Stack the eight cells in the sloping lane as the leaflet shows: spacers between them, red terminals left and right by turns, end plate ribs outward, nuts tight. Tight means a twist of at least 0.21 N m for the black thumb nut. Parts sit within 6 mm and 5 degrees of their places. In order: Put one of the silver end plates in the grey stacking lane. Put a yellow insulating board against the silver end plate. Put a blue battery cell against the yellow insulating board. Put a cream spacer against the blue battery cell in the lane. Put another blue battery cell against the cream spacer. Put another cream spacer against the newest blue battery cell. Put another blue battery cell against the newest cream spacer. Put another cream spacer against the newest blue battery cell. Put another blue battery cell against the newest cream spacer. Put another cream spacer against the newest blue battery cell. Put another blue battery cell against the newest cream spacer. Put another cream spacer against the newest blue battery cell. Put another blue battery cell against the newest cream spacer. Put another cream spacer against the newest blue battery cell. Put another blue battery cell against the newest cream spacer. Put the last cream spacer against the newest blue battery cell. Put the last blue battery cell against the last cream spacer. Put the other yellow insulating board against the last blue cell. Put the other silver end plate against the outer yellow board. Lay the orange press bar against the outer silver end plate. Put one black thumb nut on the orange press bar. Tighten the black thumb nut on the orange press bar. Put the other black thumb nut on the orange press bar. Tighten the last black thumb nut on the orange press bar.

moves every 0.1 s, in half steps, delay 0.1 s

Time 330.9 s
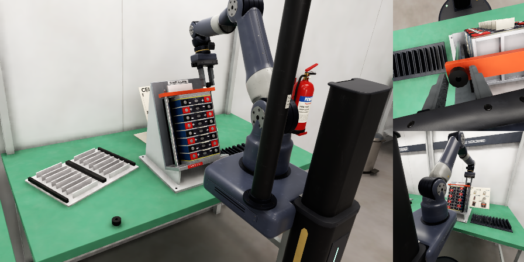C523 R522592579523591466426494433038e542511526

R502500499476410533500
R502498499475402537500
R501498498475400537500
R501498498475400537500
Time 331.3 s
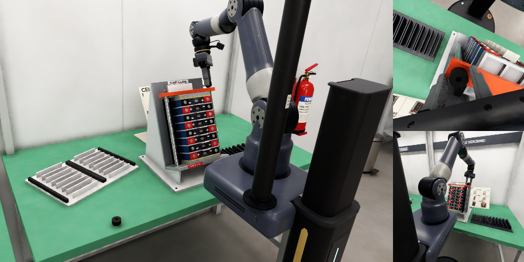C523 R522592579523591466482470406038e542511526

R501500498473400536500
R502500499473400538500
R502500499473398538500
R502498499475398539500
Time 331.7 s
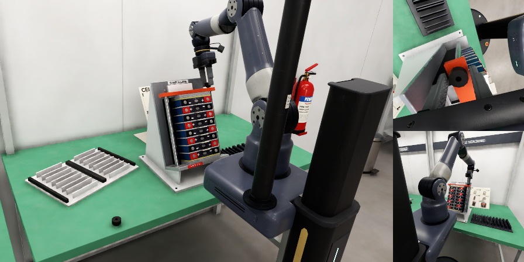C523 R522592579524591466557459429038e542511526

R501498498475398539500
R502498499475400537500
R502498499475400537500
R502498499473398536500
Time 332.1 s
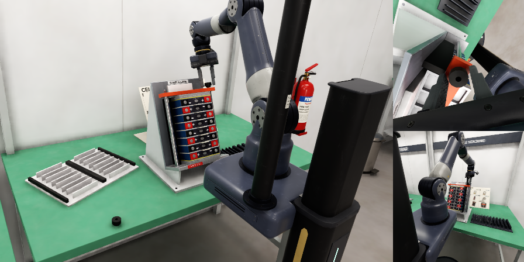C523 R522592579523591467597474497038e542511526

R502500499473400536500
R501500498475402537500
R502498499475400539500
R502498499473398538500
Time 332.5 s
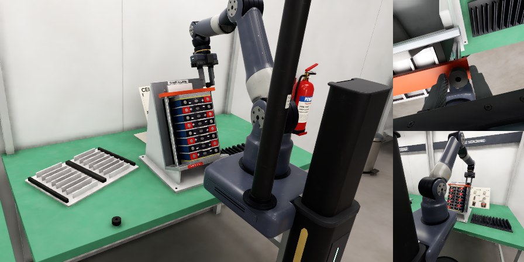C523 R522592579524591466574506567038e542511526

R500500500475400537500
R500500500475400537500
R502498499475400537500
R502500499475400537500
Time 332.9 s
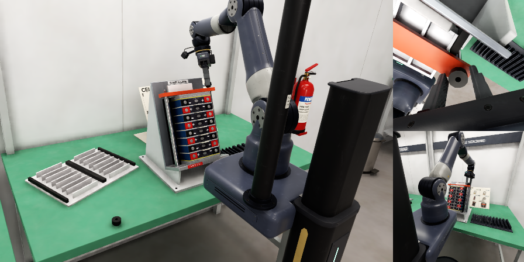C523 R522592579523591466503534594038e542511526

R502500499473398538500
R501498498473400536500
R501498498475400537500
R501498498475402537500
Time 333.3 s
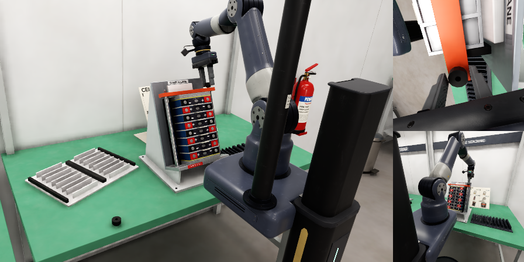C523 R522592579524591466431540560038e542512526

R501500498476404535500
R501500498479422530500
R501500498486444521500
R502498499492468512500
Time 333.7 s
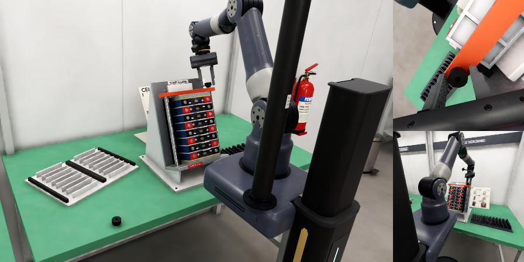C523 R522592579524591466403524495038e542512526

hold
hold
R502500499500502500495
hold
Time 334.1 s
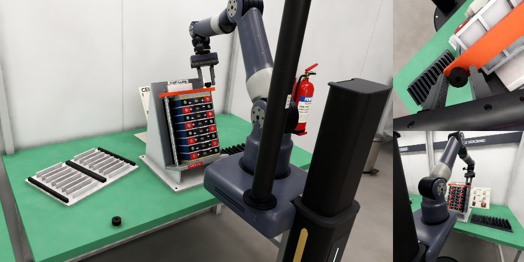C523 R522592579524591466404518480038e542511526

R501500498500500500495
R501498498500500500495
R501498498500500500495
hold
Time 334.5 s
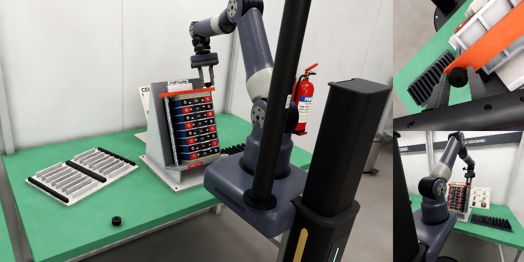C523 R522592579524591466404518481029e542512526

R501498498500500500495
R501498498500500500504
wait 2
R501500498
R501500498502504499500
R501500498506520493500
R501500498511542484500
R501500498518570474500
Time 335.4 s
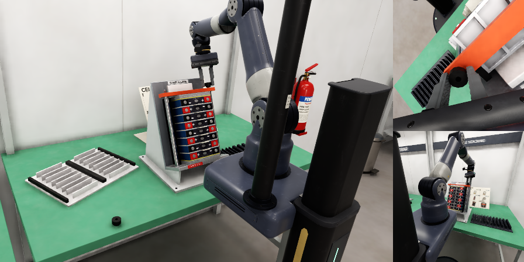C523 R522592579524591466403522491029e542511526

R501500498524590467500
R501500498527600464500
R501500498527600464500
R501500498525600463500
